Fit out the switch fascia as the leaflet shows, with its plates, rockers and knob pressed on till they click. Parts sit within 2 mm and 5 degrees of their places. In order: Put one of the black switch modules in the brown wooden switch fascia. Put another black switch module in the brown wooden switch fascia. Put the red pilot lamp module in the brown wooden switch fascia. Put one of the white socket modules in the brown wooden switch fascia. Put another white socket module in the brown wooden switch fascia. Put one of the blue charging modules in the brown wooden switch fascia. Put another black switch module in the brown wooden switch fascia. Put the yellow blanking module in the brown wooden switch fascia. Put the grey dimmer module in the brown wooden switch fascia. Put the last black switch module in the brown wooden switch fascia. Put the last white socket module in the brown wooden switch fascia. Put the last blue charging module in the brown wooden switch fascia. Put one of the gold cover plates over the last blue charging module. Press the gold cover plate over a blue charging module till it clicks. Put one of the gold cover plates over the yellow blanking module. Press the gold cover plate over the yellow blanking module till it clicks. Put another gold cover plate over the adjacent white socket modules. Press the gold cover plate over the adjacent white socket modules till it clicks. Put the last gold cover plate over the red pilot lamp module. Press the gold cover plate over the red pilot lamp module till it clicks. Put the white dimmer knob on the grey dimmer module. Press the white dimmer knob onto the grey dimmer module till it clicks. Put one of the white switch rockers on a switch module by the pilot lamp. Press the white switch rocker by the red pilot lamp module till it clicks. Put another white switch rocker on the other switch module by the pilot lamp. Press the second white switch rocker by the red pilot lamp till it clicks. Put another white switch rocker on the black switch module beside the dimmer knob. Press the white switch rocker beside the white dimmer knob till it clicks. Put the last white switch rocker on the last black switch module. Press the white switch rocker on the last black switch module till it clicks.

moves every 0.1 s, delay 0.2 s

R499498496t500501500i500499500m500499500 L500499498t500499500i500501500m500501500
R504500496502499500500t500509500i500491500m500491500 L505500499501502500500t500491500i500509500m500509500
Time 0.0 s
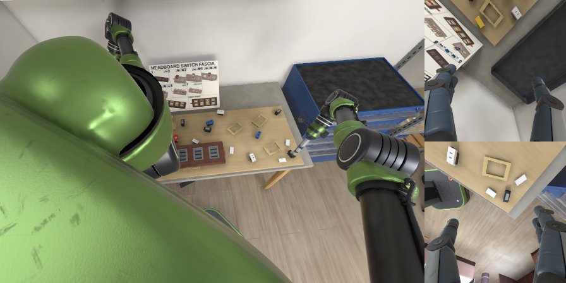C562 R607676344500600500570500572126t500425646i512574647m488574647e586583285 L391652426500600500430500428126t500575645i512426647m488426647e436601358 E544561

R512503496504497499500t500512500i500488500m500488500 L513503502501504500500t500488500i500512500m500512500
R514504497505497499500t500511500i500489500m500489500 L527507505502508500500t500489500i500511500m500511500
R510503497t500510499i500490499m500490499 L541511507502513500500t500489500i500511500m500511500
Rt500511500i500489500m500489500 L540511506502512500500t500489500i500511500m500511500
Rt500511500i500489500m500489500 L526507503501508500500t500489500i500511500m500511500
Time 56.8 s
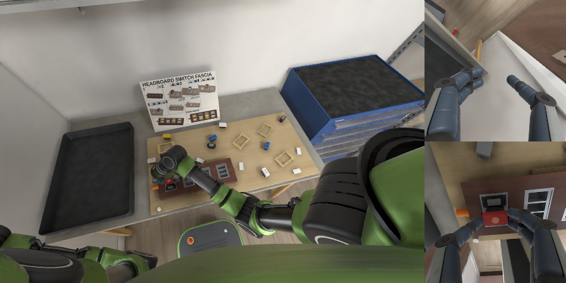C559 R447697315500600501597500523041t500471646i512529647m488529647e534654269 L353657230476597496455485412040t500529646i512472647m488472647e443656232 E486559

R501509499
R501509499
R501508500
hold
hold
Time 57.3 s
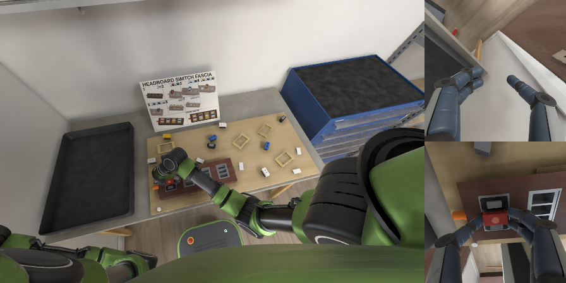C559 R447701314500600501597500523041t500471646i512529647m488529647e535654269 L353657230476597496455485412040t500529646i512472647m488472647e443656232 E486559

R501500499
hold
hold
hold
Rt500501500i500500499
Rt500501500i500499500m500499500
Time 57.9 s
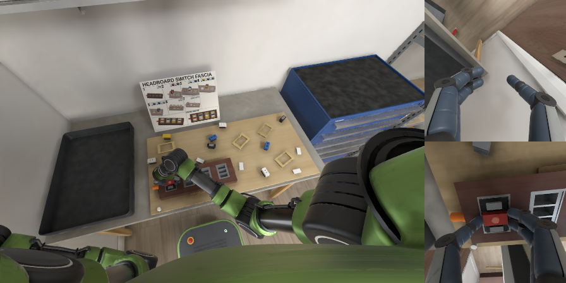C559 R447702314500600501597500523041t500471646i512529647m488529647e535654269 L353657230476597496455485412040t500529646i512472647m488472647e443656232 E486559

Rt500499500i500501500m500501500
Rt500498500i500502500m500503500
Rt500496500i500504500m500504500
Rt500494500i500506500m500506500
Rt500491500i500508500m500508500
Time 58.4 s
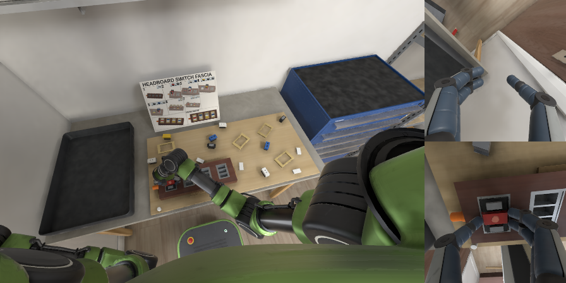C559 R447702314500600501597500523044t500469646i512530647m488531647e535654268 L353657230476597496455485412040t500529646i512472647m488472647e443656232 E486559

hold
hold
hold
R501498500
R501490500
R499482502
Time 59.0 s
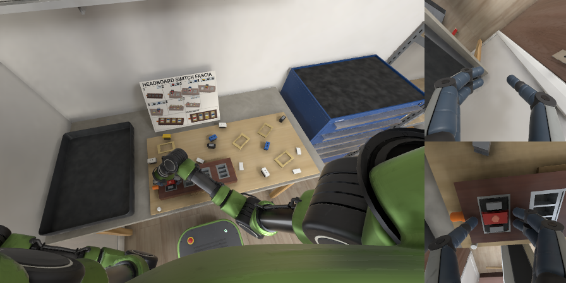C559 R447702314500600501597500523061t500460646i512538647m488539647e535654268 L353657230476597496455485412040t500529646i512472647m488472647e443656232 E486559

R491477511
R480478522
R466483537500501500500
R456491548
R449496555
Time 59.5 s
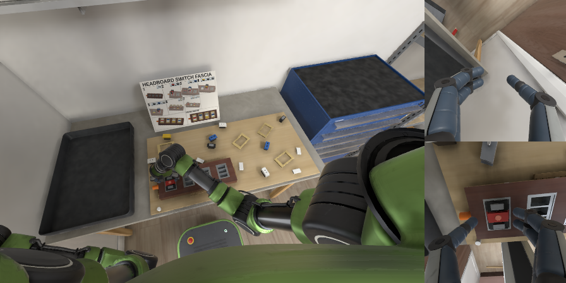C559 R444696318500600501597500523061t500460646i512538647m488539647e531653272 L353657231476597496455485412040t500529646i512472647m488472647e443656232 E486559

R448499556500501500500
R454503550
R463509540
R477516526500500501500
R489519513
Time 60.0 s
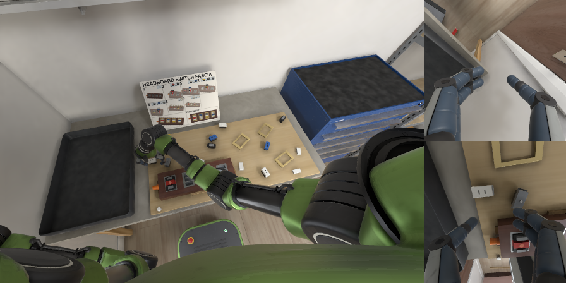C559 R424695339501600500598499522062t500460646i512539647m488539647e509640290 L353657230476597496455485412040t500529646i512472647m488472647e443656232 E486559

R497515504
hold
hold
hold
hold
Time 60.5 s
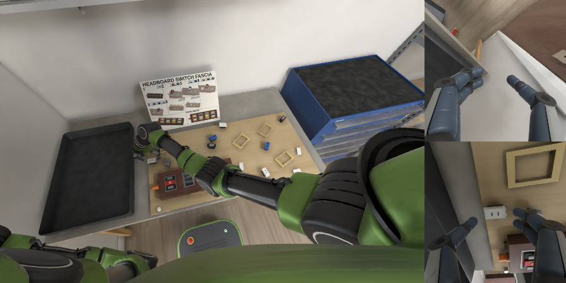C559 R418701346500600500598500522062t500460646i512539647m488539647e502632297 L354657230476597496455485412040t500529646i512472647m488472647e444656232 E486559

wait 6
R501503500500501500500
R501508500
R501510500
R502510499
R501509499
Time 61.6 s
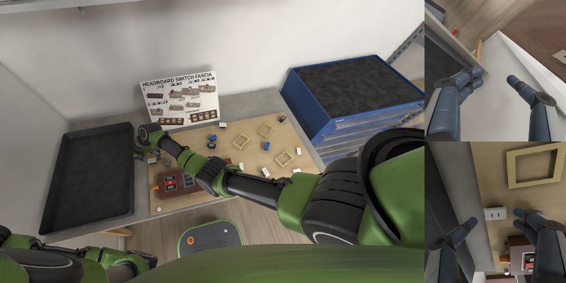C559 R418702347500600500598500521062t500460646i512539647m488539647e502632297 L353657230476597496455485412040t500529646i512472647m488472647e443656232 E486559

R502509499
R501506500
hold
hold
hold
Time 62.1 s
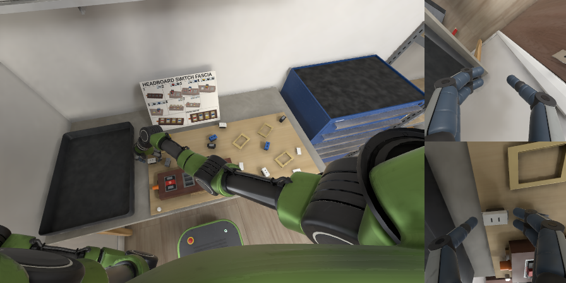C559 R418707347500600500598500521062t500460646i512539647m488539647e501631297 L353657230476597496455485412040t500529646i512472647m488472647e443656232 E486559

Rt500504499i500496500m500496499
Rt500508499i500493500m500493499
Rt500508498
Rt500502500i500497500m500498500
Rt500504500i500495500m500495500
Rt500504501
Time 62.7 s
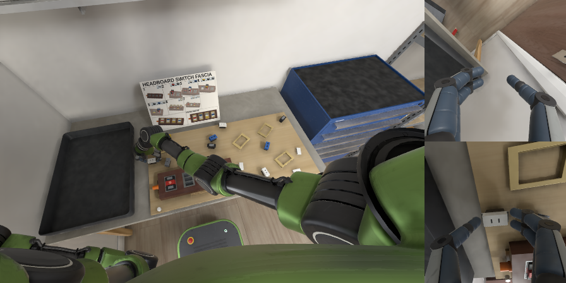C559 R418707347500600500598500521049t500467645i512533647m488533646e501631298 L353657230476597496455485412040t500529646i512472647m488472647e443656232 E486559

Ri500496500
Rt500510498i500492498m500492499
R501498499t500514496i500488497m500489498
R501491499t500511497i500491498m500491498
R502482498t500509498m500493499
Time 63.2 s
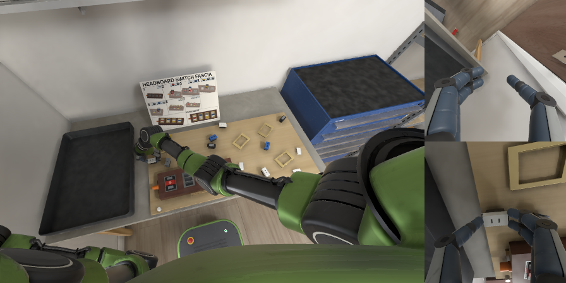C559 R418707347500600500598500521039t500472645i512528646m488528646e501631298 L353657230476597496455485412040t500529646i512472647m488472647e443656232 E486559

R504468497t500506499i500493499m500494499
R509459494t500505499i500494499m500495499
R519459488t500504499i500495499m500496499
R532467481i500496499
R547480472500499500500t500503500m500497500
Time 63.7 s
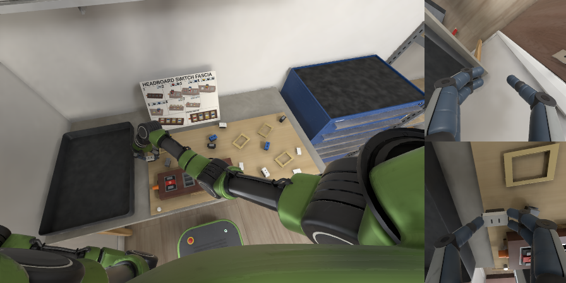C559 R419696346500600500598500521039t500472645i512528646m488528646e503634295 L353657230476597496455485412040t500529646i512472647m488472647e444656232 E486559

R560490464i500497500
R568497459
R572499457499499499500
R572500456t500503499m500498499
R570501457499499499500t500502499i500498499m500499499
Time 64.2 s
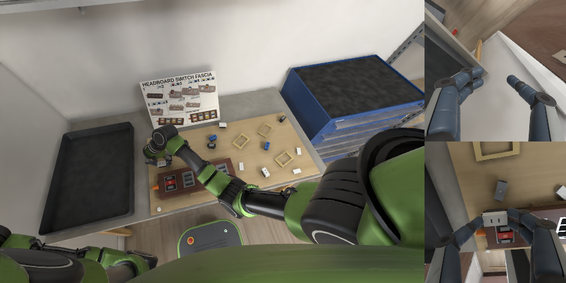C559 R440689333499600501598501522040t500471645i512528647m488528647e520647283 L353657230476597496455486412040t500529646i512472647m488472647e443656232 E486559

R563503461t500501500i500498500
R554506468i500499500m500499500
R537512477t500504500i500497500m500497500
R523515486t500506499i500496499
R511513493t500505499m500496499
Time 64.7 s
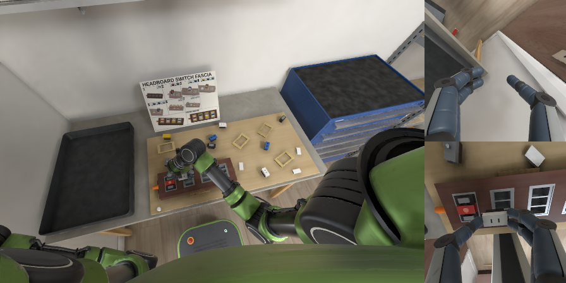C559 R466691317499600500597500522041t500471646i512528647m488529646e543655264 L353657231476597496455486412040t500529646i512472647m488472647e443656232 E486559

Rt500503499m500497499
Ri500497499
Rt500502500i500498500m500498500
Rt500502500m500499500
hold
